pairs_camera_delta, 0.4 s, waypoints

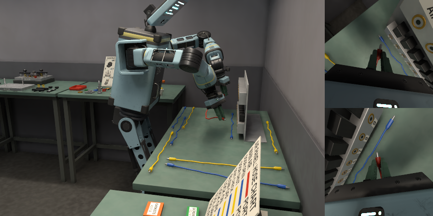R 333 53 1683, 39 92 9, -79 38 -48, 13. L 407 -95 1953, 32 86 41, 46 23 -86, 12. Base. Camera 577, -1 -97 -26

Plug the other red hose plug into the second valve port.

R: position x=+13 y=-61 z=+112 rotation rx=+15.4 ry=-22.2 rz=-20.2 grip=-12 | L: position x=-6 y=-74 z=-4 rotation rx=+0.7 ry=+25.6 rz=+7.3 grip=-12 | base forward=+0 left=+0 turn_left=+0.0
